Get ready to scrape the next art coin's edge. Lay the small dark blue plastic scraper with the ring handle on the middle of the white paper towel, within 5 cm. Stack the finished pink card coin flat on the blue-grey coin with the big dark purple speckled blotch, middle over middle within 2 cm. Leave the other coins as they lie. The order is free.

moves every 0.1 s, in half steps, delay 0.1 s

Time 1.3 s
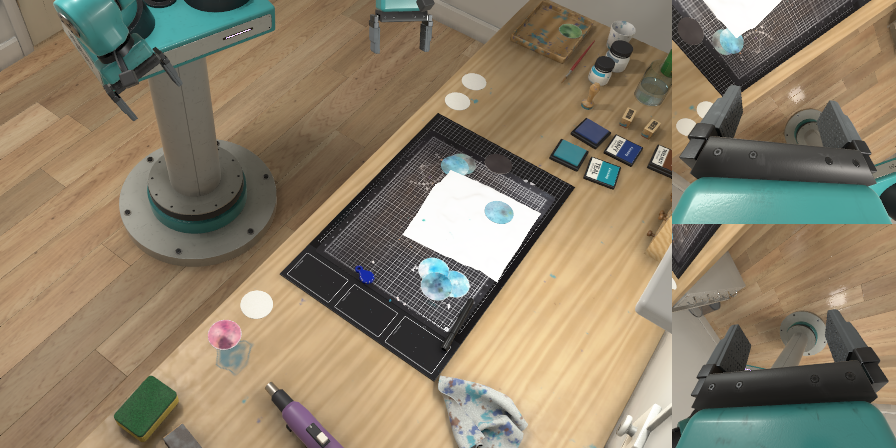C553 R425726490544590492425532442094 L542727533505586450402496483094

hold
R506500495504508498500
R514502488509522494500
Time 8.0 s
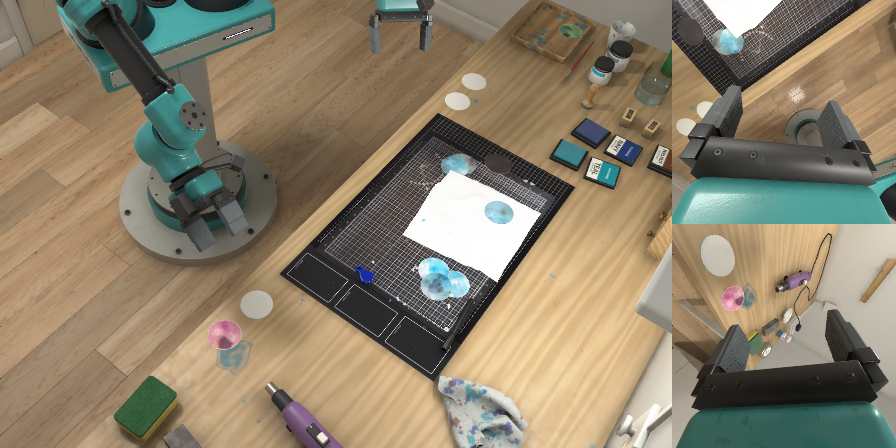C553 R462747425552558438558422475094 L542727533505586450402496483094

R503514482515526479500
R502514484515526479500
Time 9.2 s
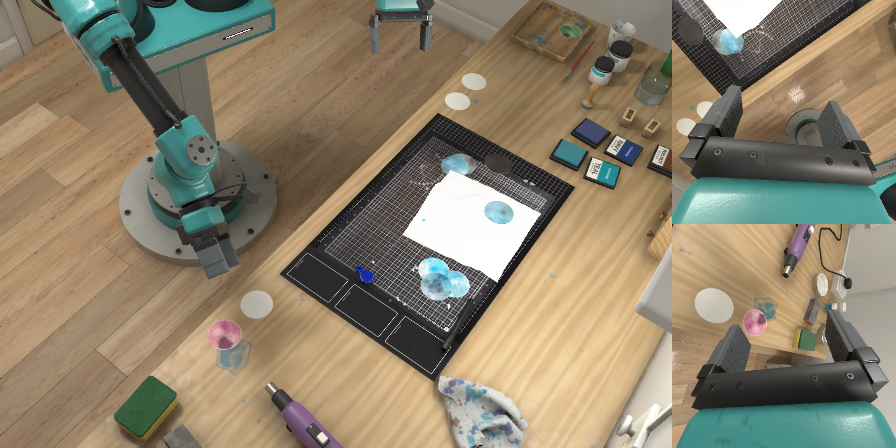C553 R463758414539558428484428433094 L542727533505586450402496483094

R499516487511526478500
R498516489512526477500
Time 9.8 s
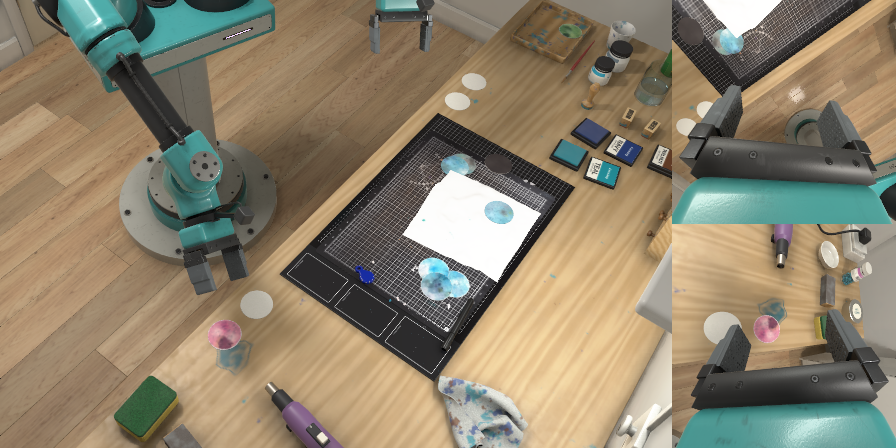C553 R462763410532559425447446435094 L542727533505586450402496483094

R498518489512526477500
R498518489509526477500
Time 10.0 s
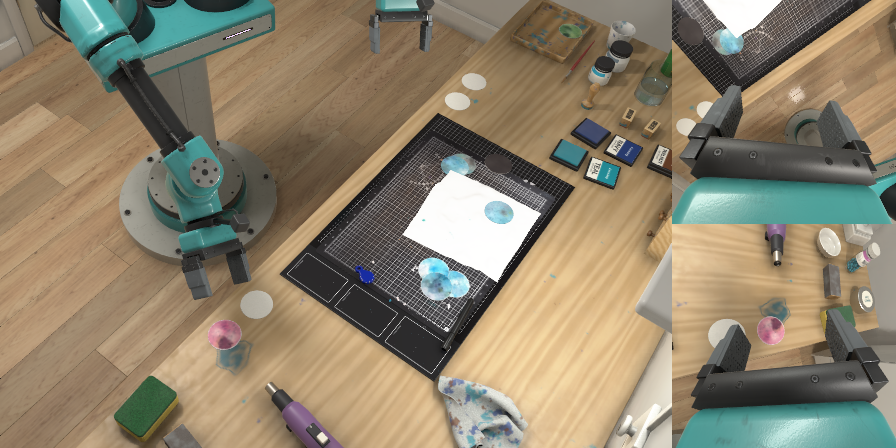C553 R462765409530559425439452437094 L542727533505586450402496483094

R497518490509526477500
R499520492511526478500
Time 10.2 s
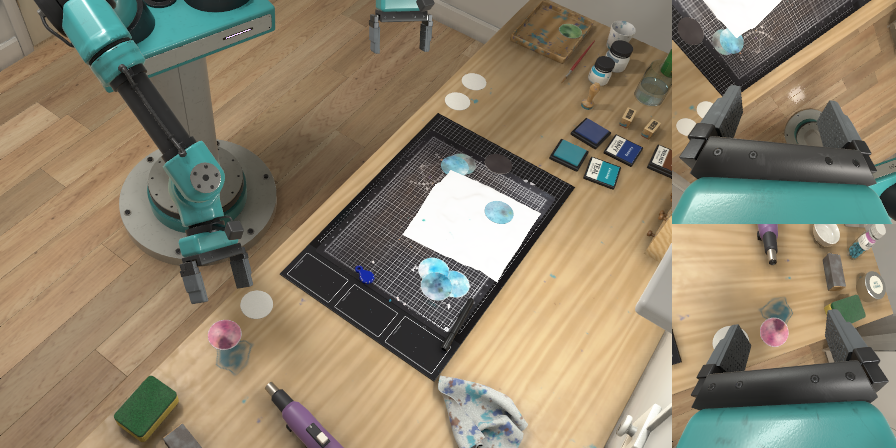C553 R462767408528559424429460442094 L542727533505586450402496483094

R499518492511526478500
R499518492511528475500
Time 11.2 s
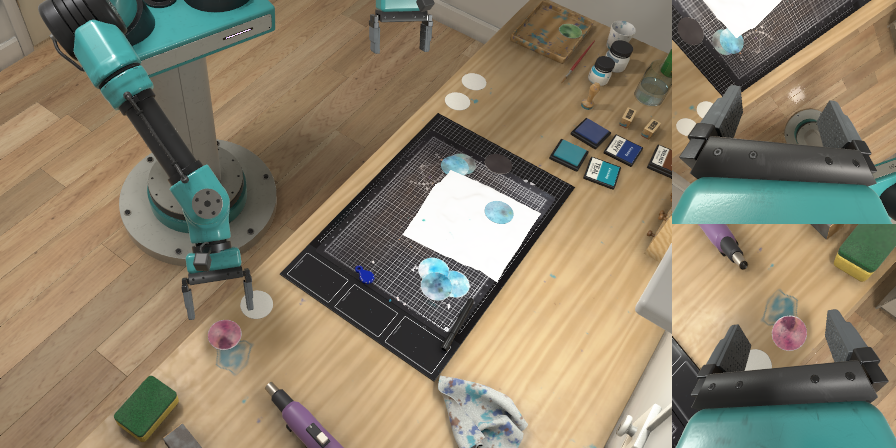C553 R461776405517563424402500478094 L542727533505586450402496483094

hold
R500500500500500500497
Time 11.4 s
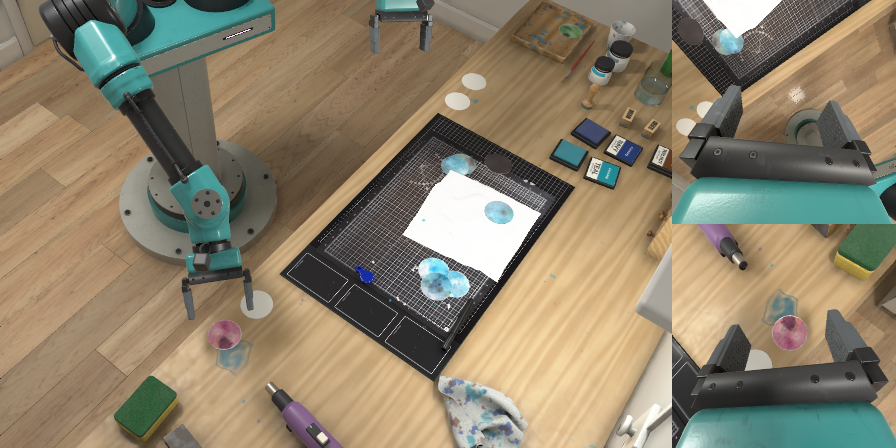C553 R461776405517563424402500479092 L542727533505586450402496483094

R501510496
R504524488500500500497
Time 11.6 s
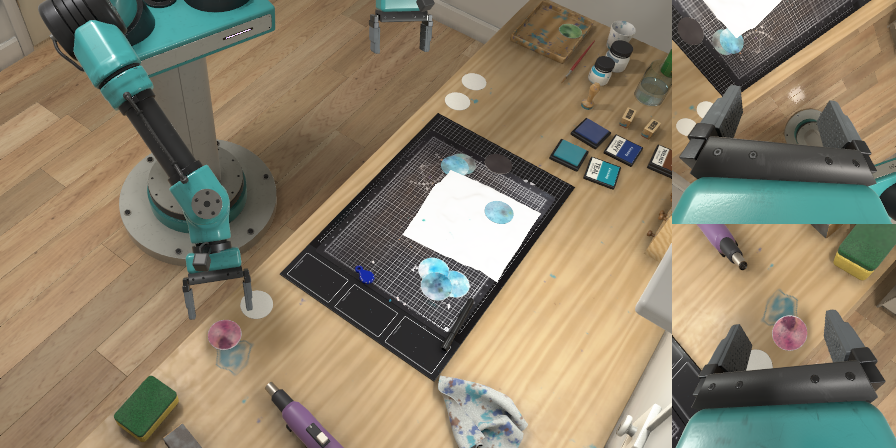C553 R461777404517563424402500479088 L542727533505586450402496483094

R505534484
R502536484500500500497
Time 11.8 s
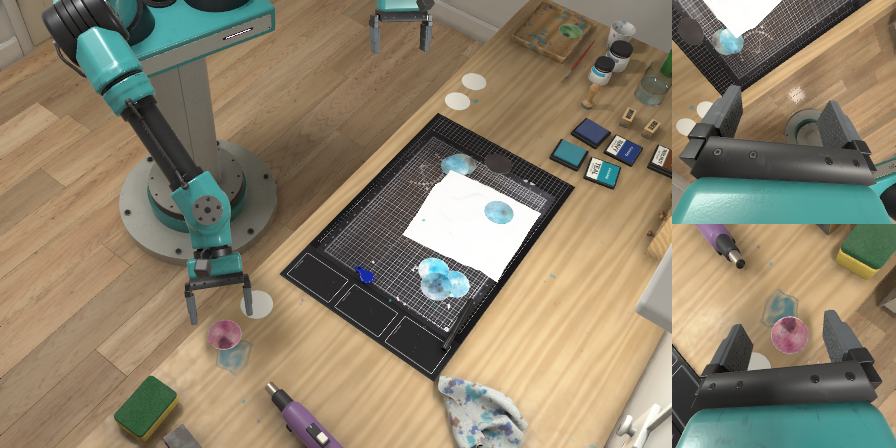C553 R461781402517563424402500479085 L542727533505586450402496483094

R502536487
R503530490499500502497
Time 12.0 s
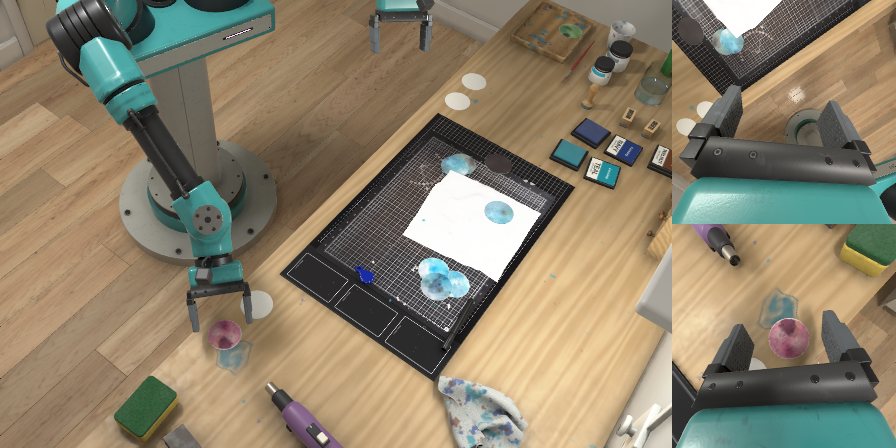C553 R461784401517563424402500479085 L542727533505586450402496483094

R502526494
R500522497498500499497
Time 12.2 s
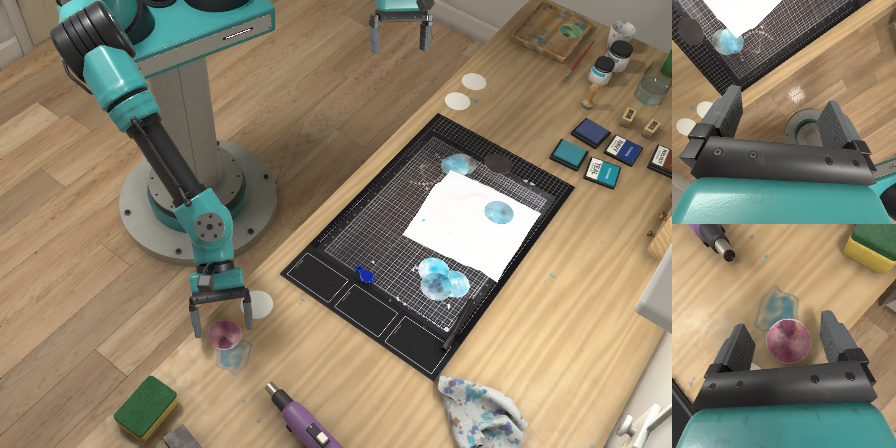C553 R462787400516563424402499479082 L542727533505586450402496483094

R500520500
R502514501500500500497
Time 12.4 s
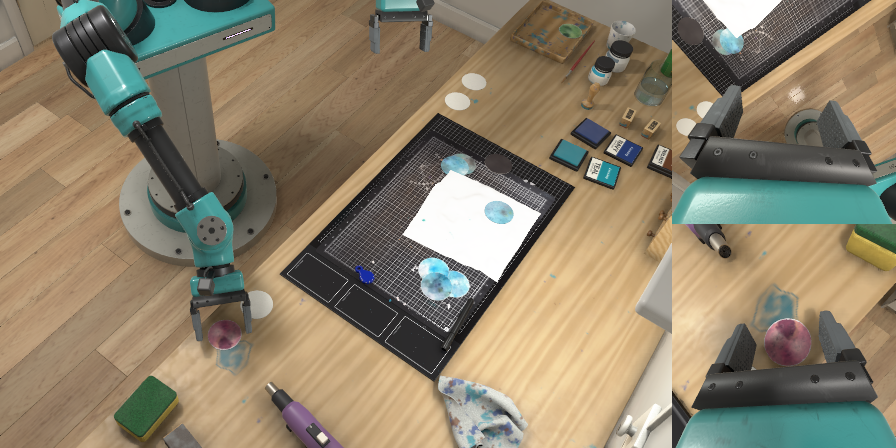C553 R462789400517563424402500479079 L542727533505586450402496483094

R500506500
R500504500500500500497
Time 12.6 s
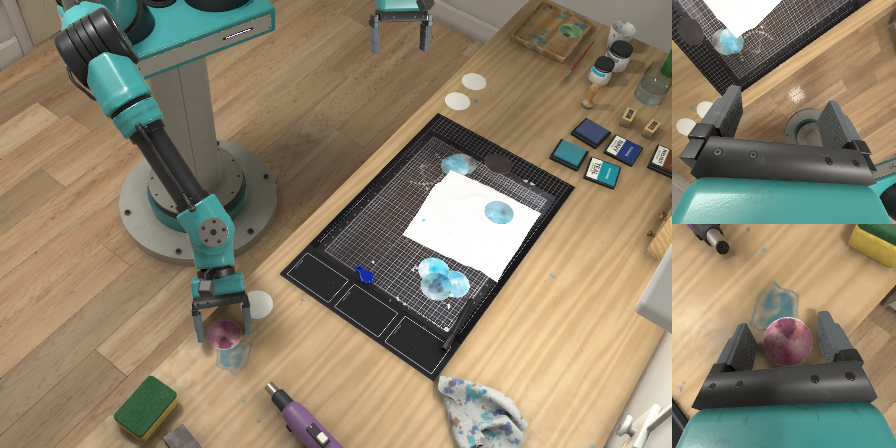C553 R462789400517563424402500479074 L542727533505586450402496483094

hold
R500504500502500501497
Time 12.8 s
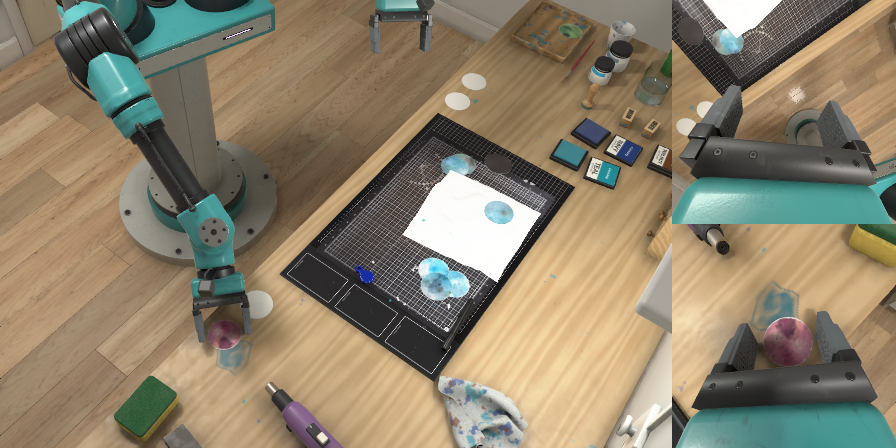C553 R462789400517563424402500479071 L542727533505586450402496483094

hold
R497504500500500500497
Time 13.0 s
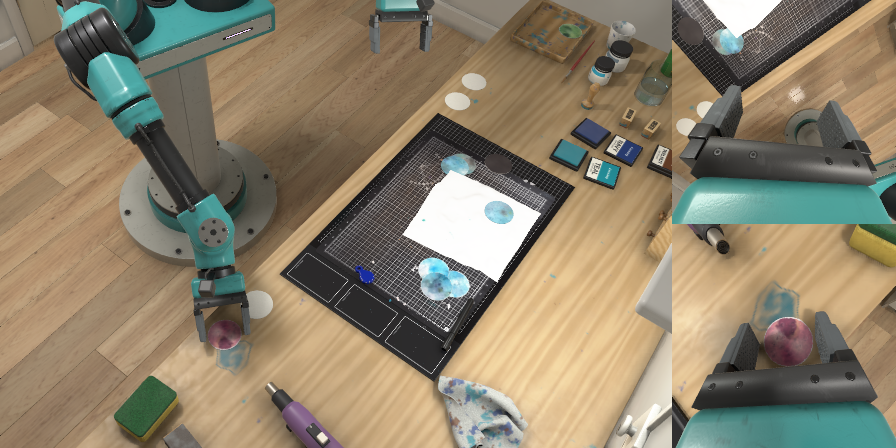C553 R462789400517563424402500479068 L542727533505586450402496483094

hold
R500504500500500500497
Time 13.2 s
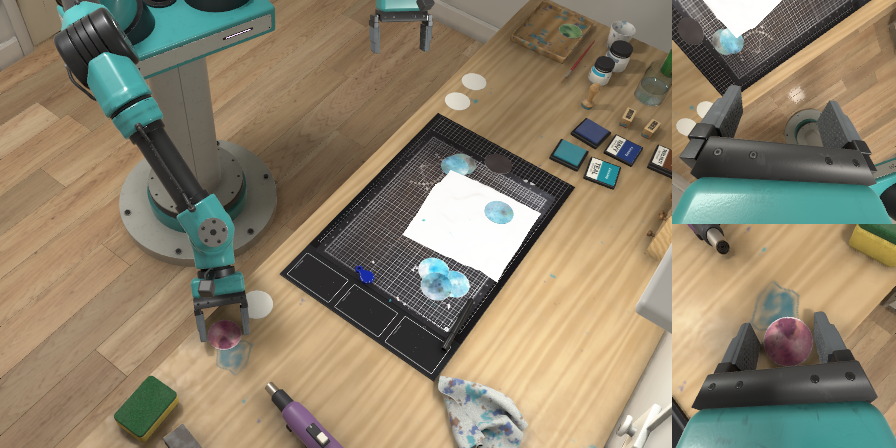C553 R462789400517563424402500479066 L542727533505586450402496483094

R500504500
R500504500502500501497
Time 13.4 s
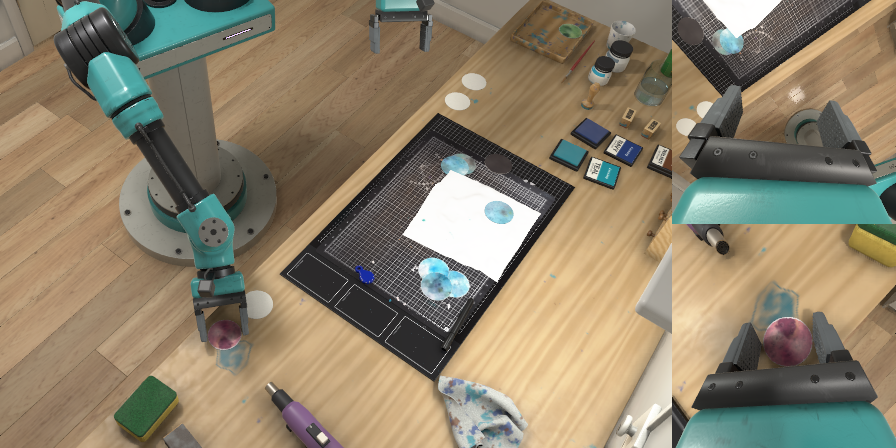C553 R462789400517563424402500479063 L542727533505586450402496483094

hold
R500504500500500500497
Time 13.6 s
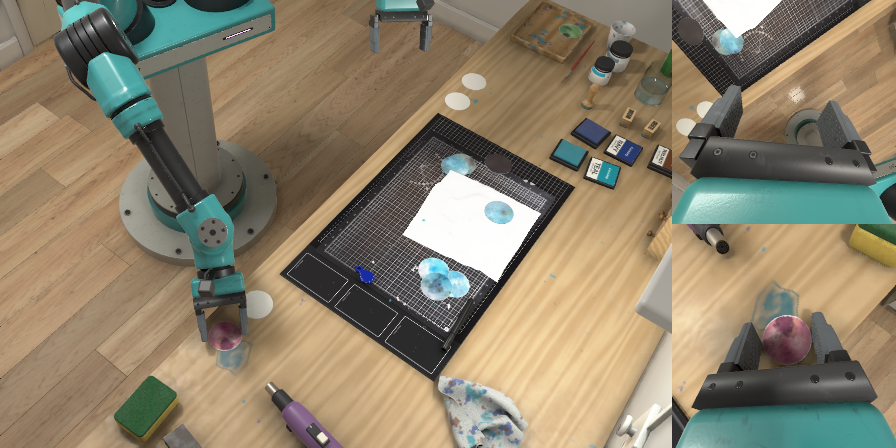C553 R462789400517563424402500479063 L542727533505586450402496483094

hold
R500504500500500500497
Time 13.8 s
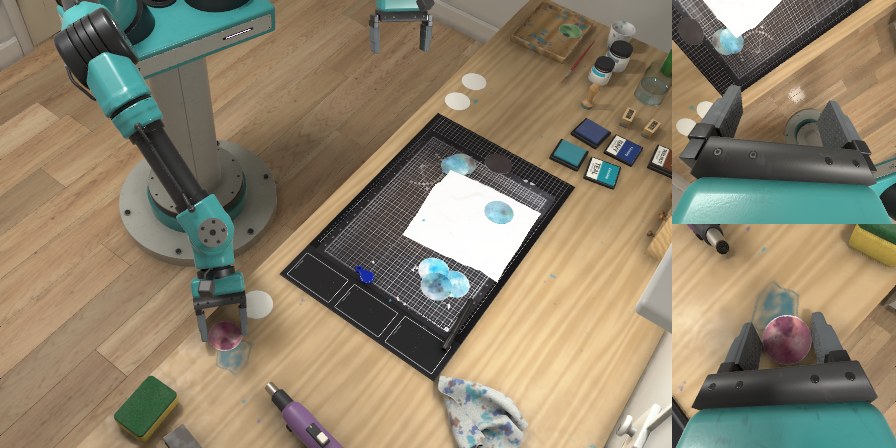C553 R462789400517563424402500479063 L542727533505586450402496483094

R500504500500500500497
R500504500500500500497
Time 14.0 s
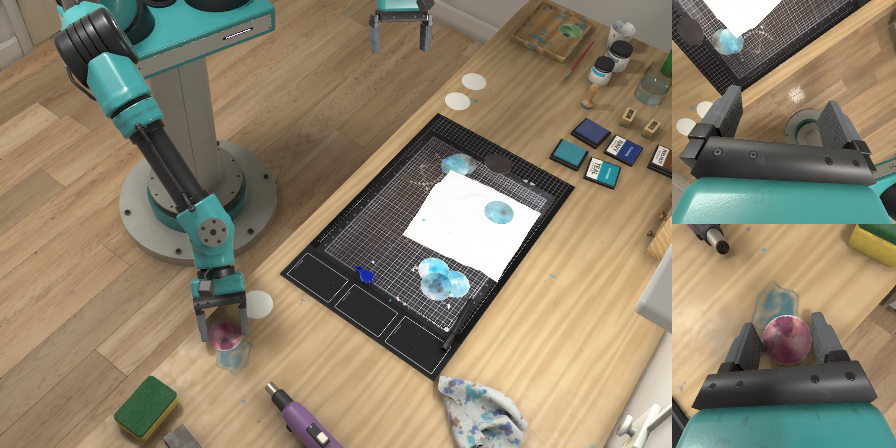C553 R462789400517563424402500479063 L542727533505586450402496483094

hold
hold
R500486500
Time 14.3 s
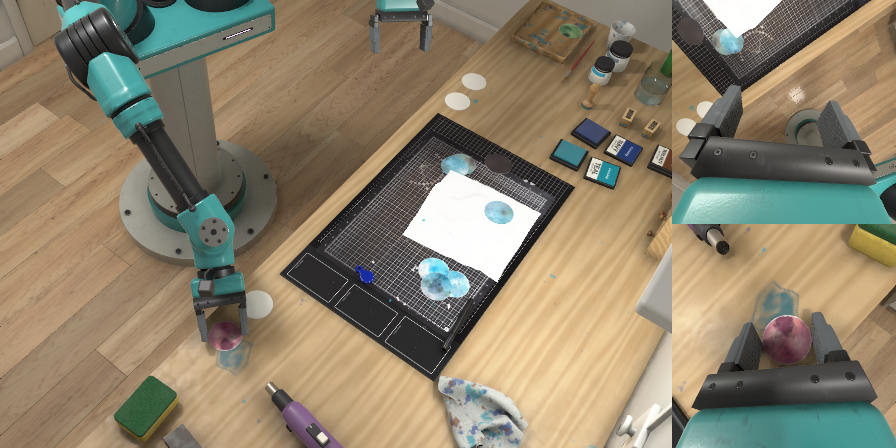C553 R462789400517563424402500479062 L542727533505586450402496483094

R502466504
R513442512500496500497
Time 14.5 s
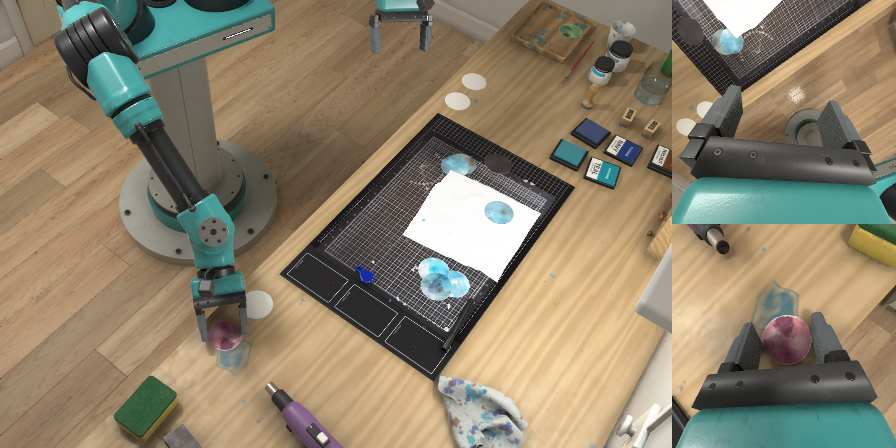C553 R462787400517563424402500479062 L542727533505586450402496483094

R528436526502492501500
R548436543500490500500
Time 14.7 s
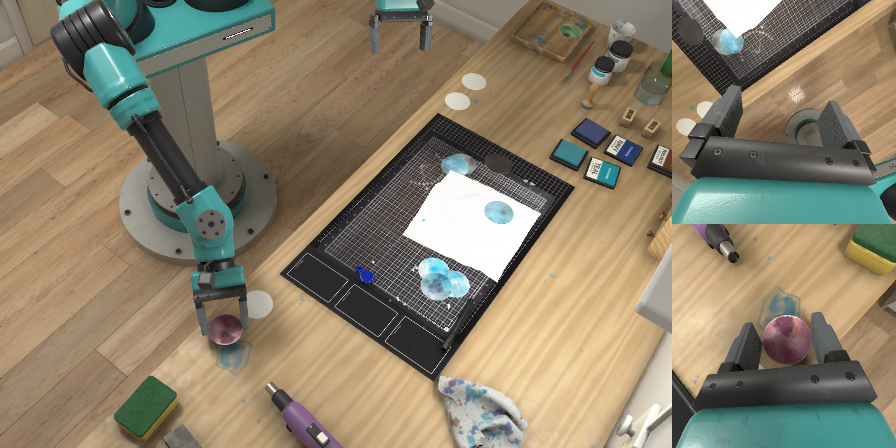C553 R464781402518563424403500477062 L542727533505586450402496483094

R563448556500488500500
R576458568500486500500
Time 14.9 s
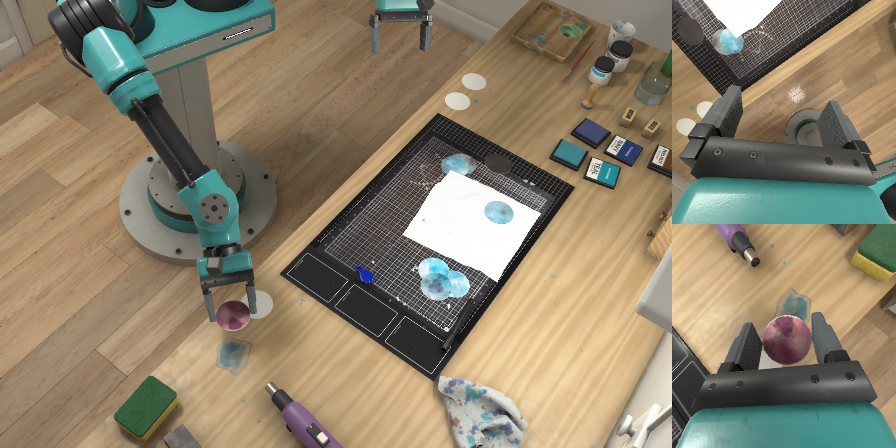C553 R472773409522563425404500471062 L542727533505586450402496483094

R578472570500486500500
R580484574500486500500
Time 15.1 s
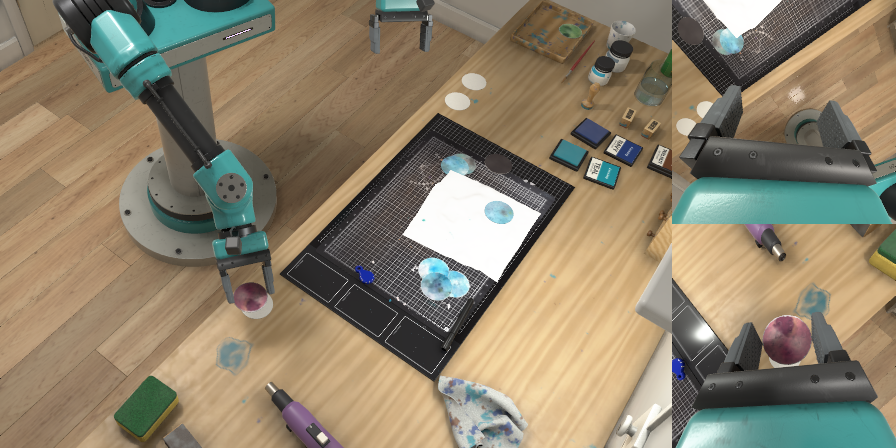C553 R480770417526563427406500466062 L542727533505586450402496483094

R580492574500484500500
R582498575502484501500
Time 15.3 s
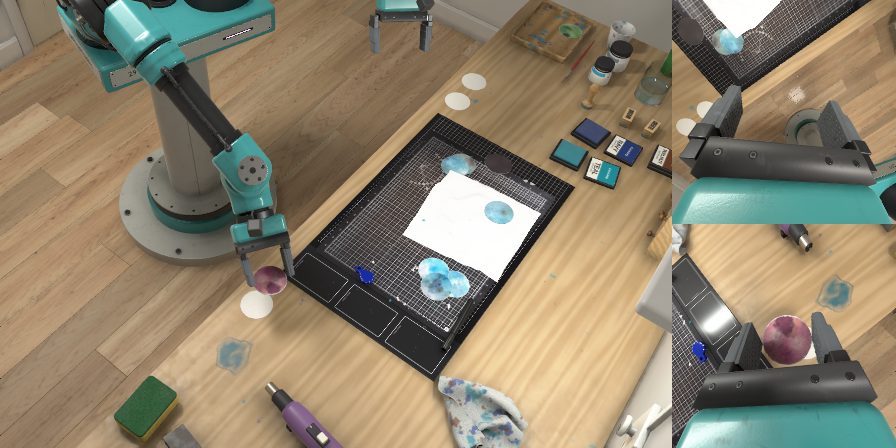C553 R489768425530563428408500461062 L542727533505586450402496483094

R582506575502484501500
R582512575500484500500
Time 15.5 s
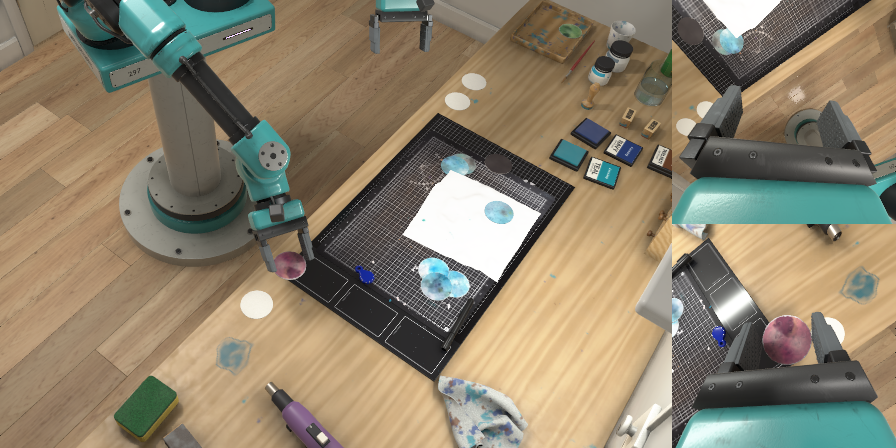C553 R498769433534563430410500456062 L542727533505586450402496483094

R582516575500484500500
R580518571501486498500
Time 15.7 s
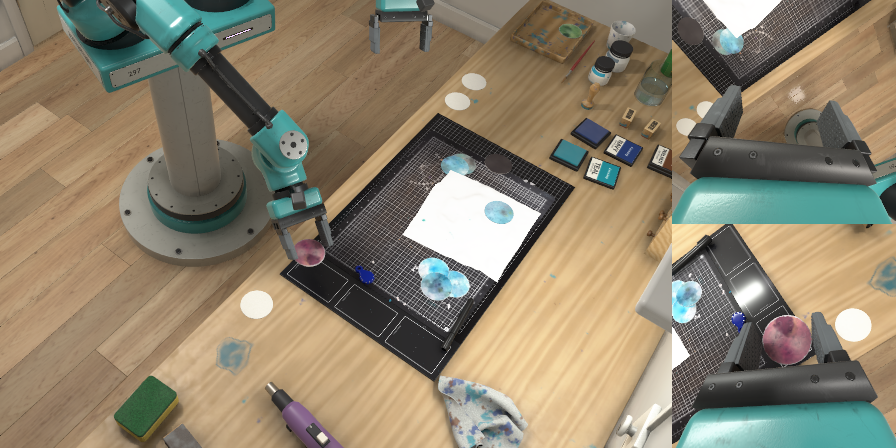C553 R505770440537563432413499451062 L542727533505586450402496483094

R575522567501488498500
R565520560500490500500
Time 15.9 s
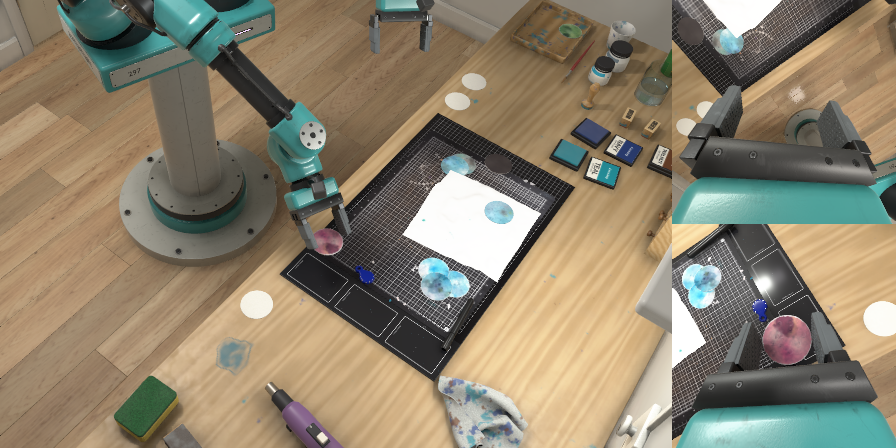C553 R513772447541563434415500447062 L542727533505586450402496483094

R553518549500492500500
R543514539500494500500
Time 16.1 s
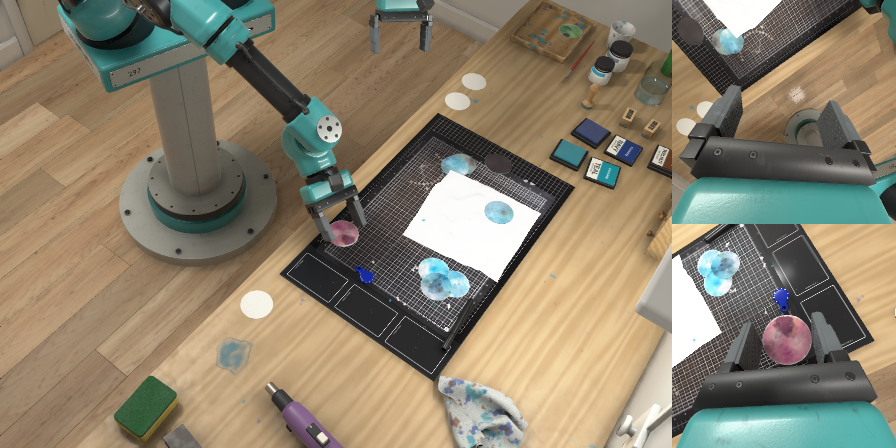C553 R520774454543563436417500444062 L542727533505586450402496483094

R528510526500496500500
R514504515
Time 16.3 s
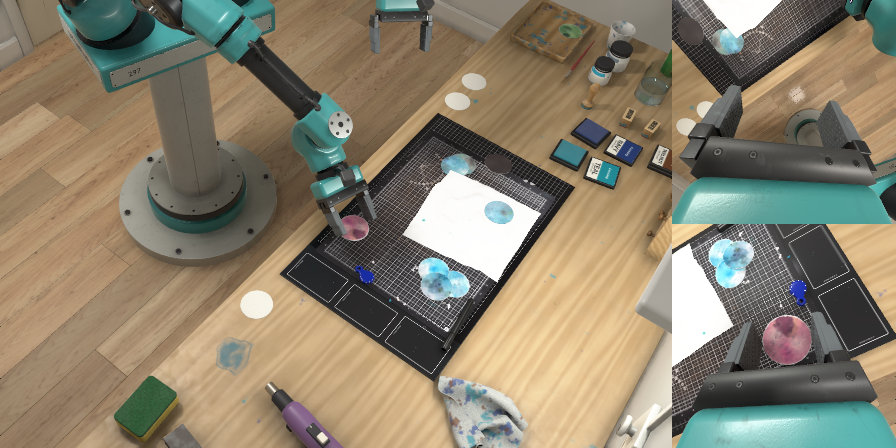C553 R524776457544563436418500443062 L542727533505586450402496483094

R504504505
hold
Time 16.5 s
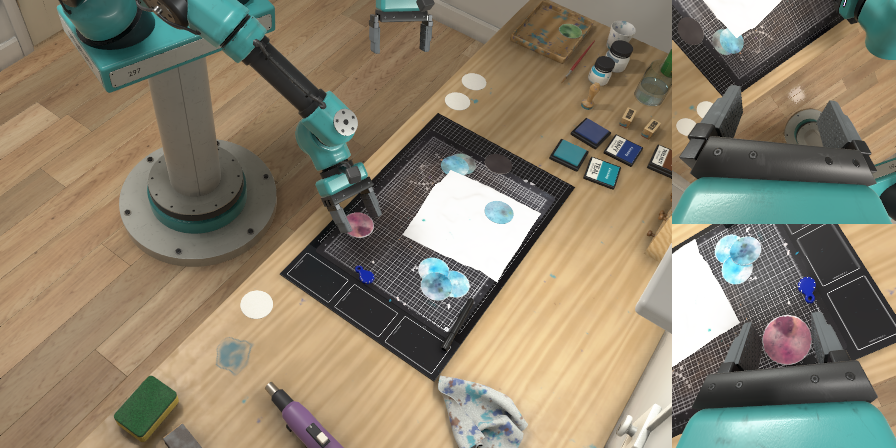C553 R525776458545563437418500442062 L542727533505586450402496483094

hold
R507512490
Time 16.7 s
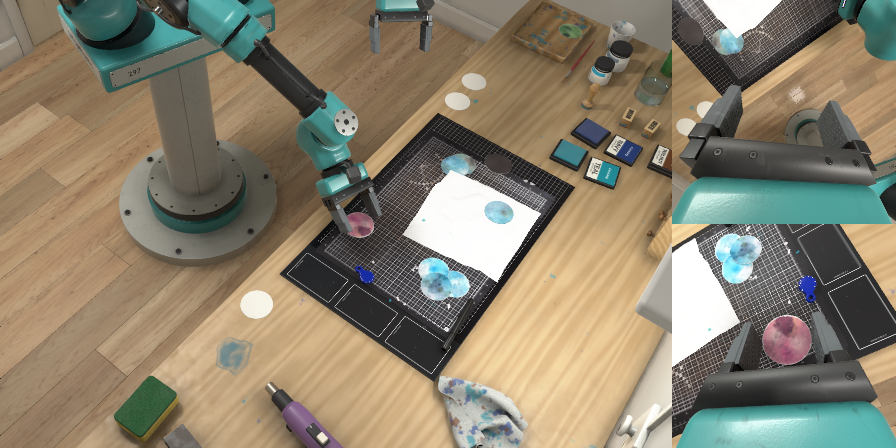C553 R525776458545563437418500442062 L542727533505586450402496483094

R513524482
R513532479
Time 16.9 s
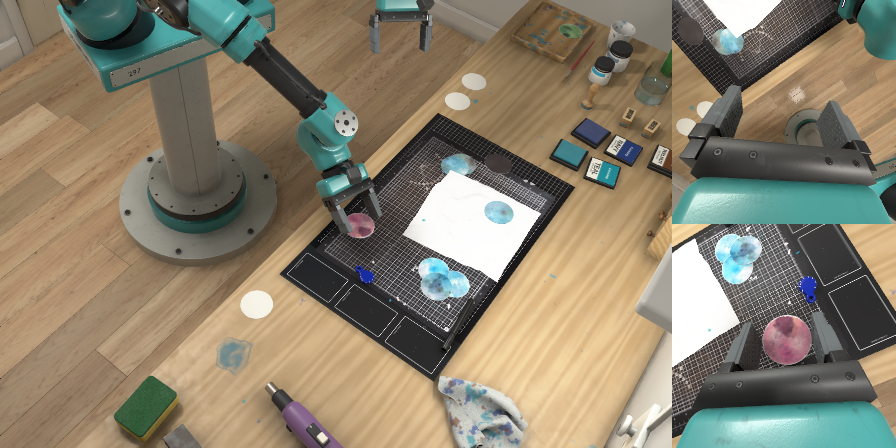C553 R527779457545563437418500442062 L542727533505586450402496483094

R509532484
R506530492
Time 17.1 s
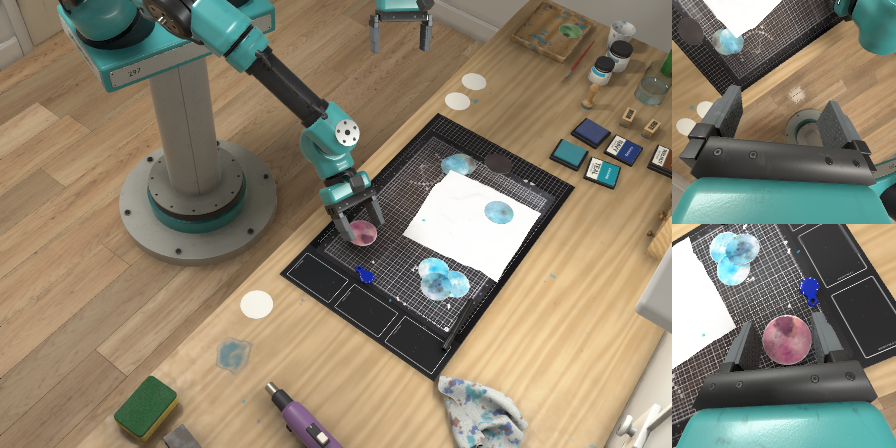C553 R528783455545563437418500442062 L542727533505586450402496483094

R504524495
R500516497
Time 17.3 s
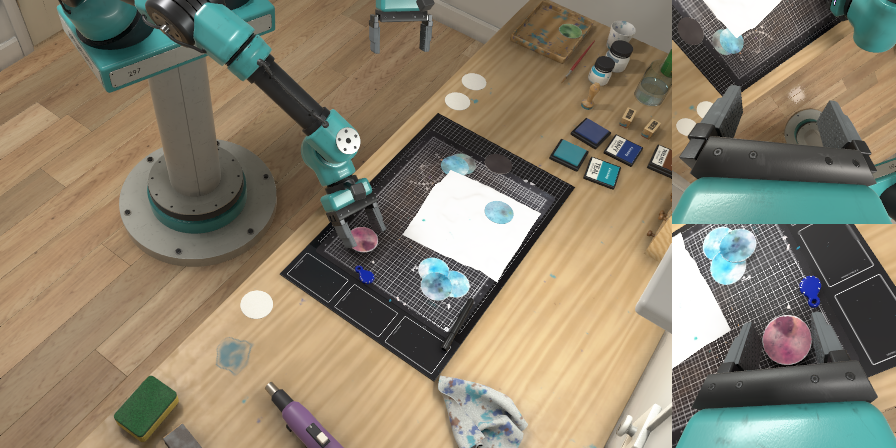C553 R528785454545563437418500442062 L542727533505586450402496483094

R498512499
R500508500
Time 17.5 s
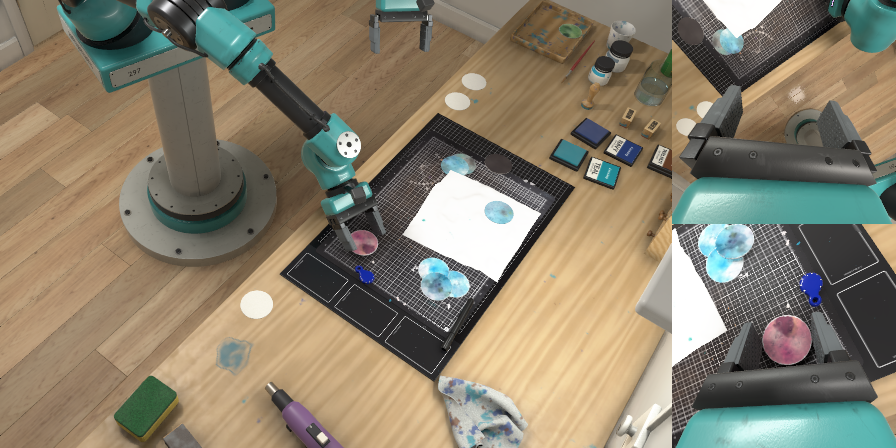C553 R528787454545563437418500442062 L542727533505586450402496483094

hold
hold
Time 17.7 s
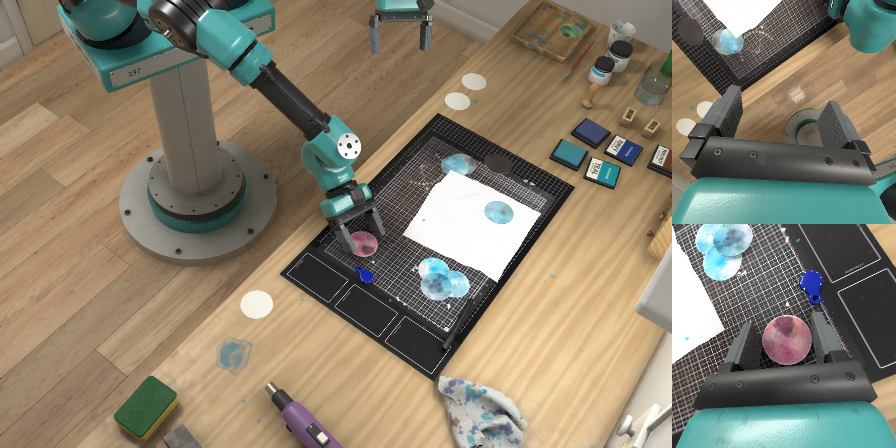C553 R528787454545563437418500442062 L542727533505586450402496483094

hold
R500498500500500500508
hold
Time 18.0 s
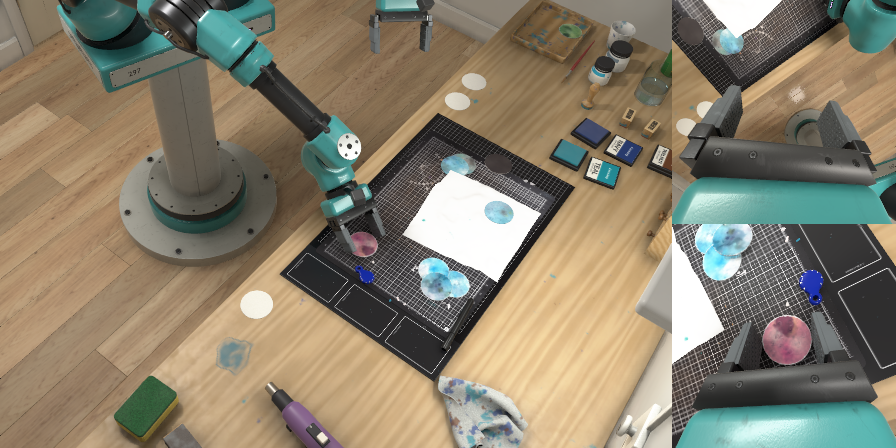C553 R528787454545563437418500442062 L542727533505586450402496483094

R500500500
hold
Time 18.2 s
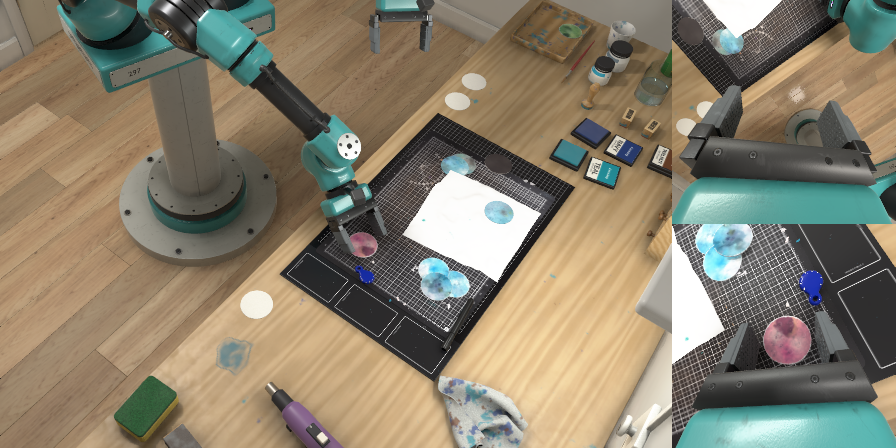C553 R528787454545563437418500442070 L542727533505586450402496483094

hold
hold
R500484500
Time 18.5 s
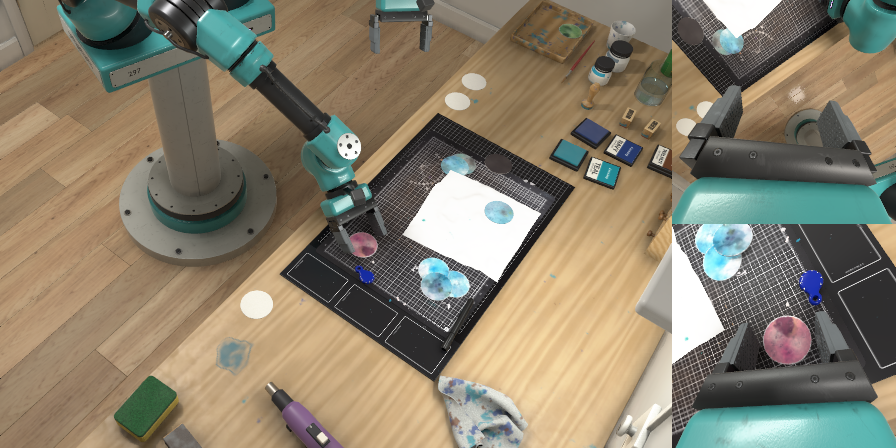C553 R528787454545563437418500442070 L542727533505586450402496483094

R497466500
R487448501500502500500
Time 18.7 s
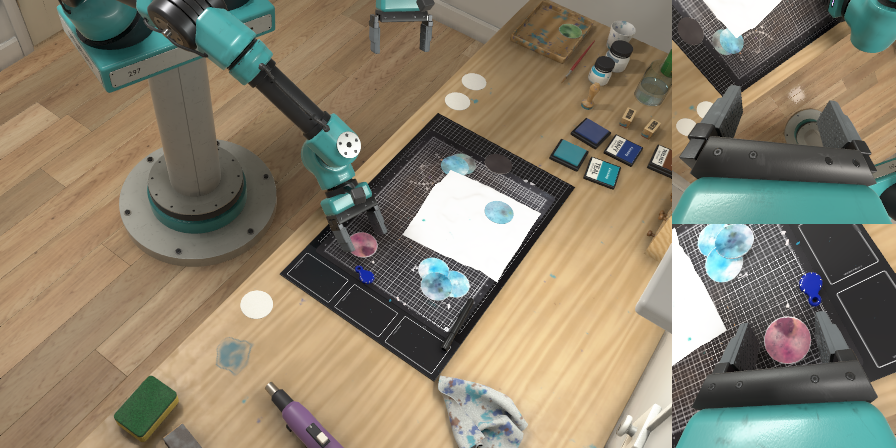C553 R528782454545563437418500442070 L542727533505586450402496483094

R470438500 L501500496
R446434503498506499500 L501504476494500501500
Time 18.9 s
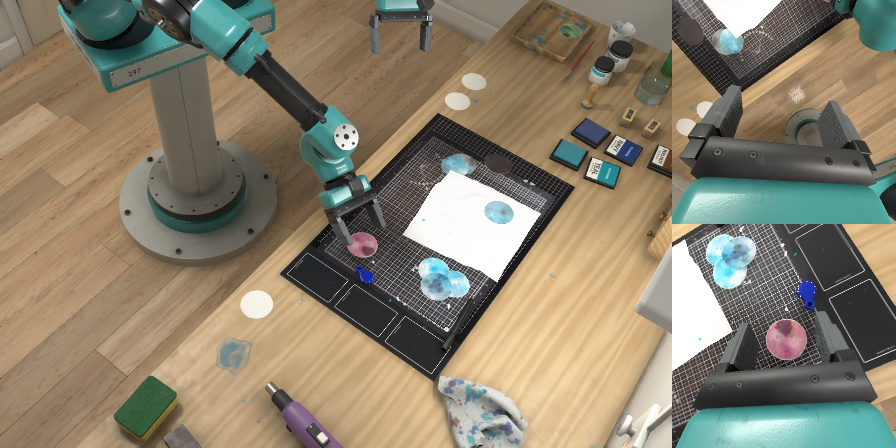C553 R523775454544563436418500443070 L542727532505586450402495483094

R426434503498508499504 L499508450486502502500
R418440504500510500500 L502510427480502503500
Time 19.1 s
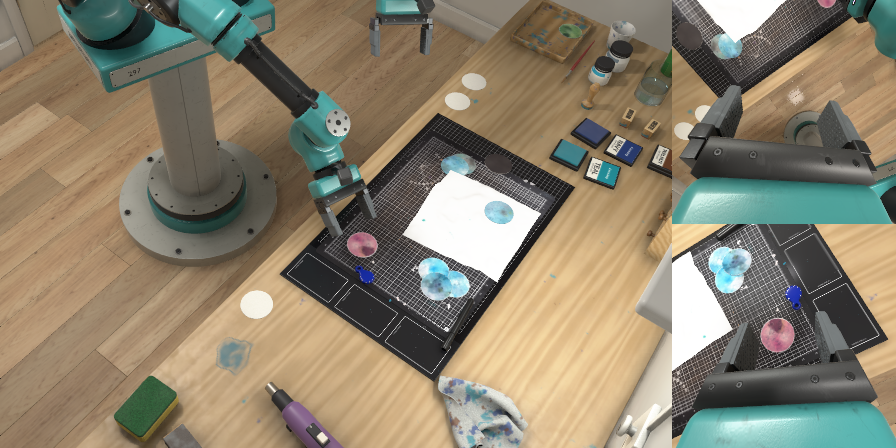C553 R517770455543562435416500445070 L542728527504584446401494484094

R412446502499512502508 L501512411479500502500
R409454503499512502500 L501516404477498501500
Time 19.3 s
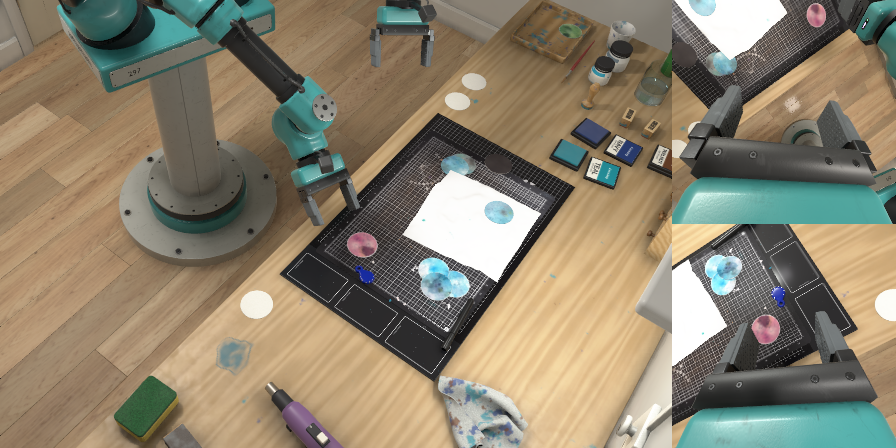C553 R507764455540562433414500449075 L542729518503579439402492485094

R404456502498514499507 L502516402476496499500
R402458502498516499500 L502518400476494499500
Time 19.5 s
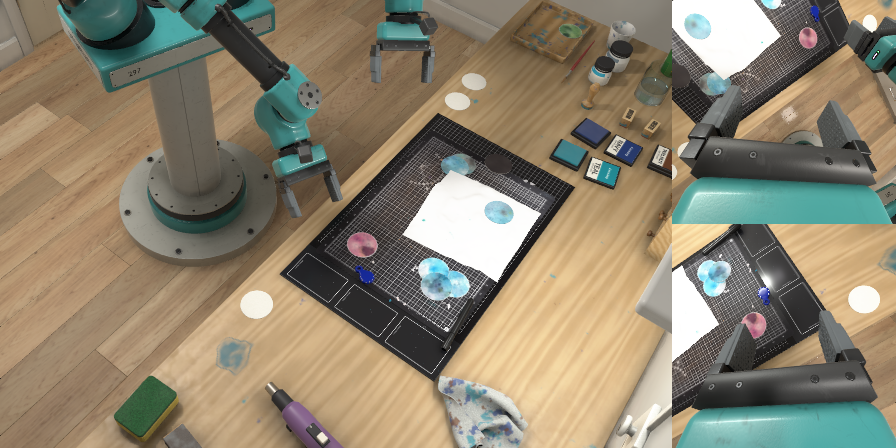C553 R497759455537561430412500453082 L543731507504574433402490484094

R402460502499514502504 L502518400475492497500
R402462502499514502500 L502522400476490495500
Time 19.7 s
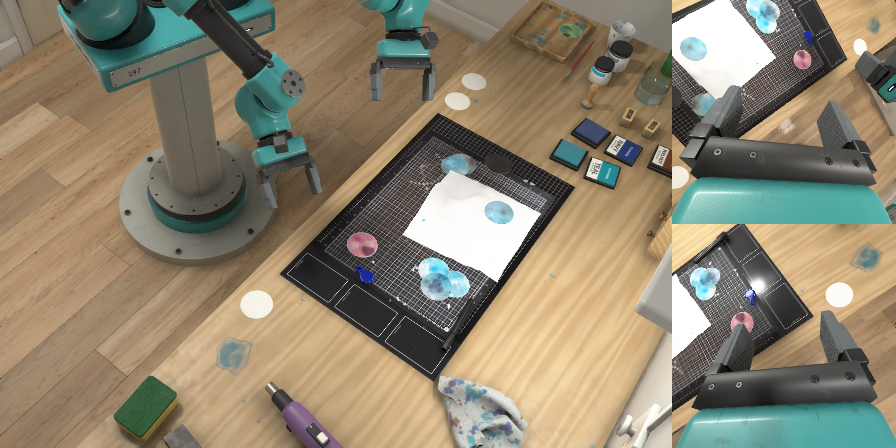C553 R486754456533561428409499458086 L543733496506567426402489482094

R403464501498516499503 L501524404479488495497
R403466501498516499500 L501528407483486493500
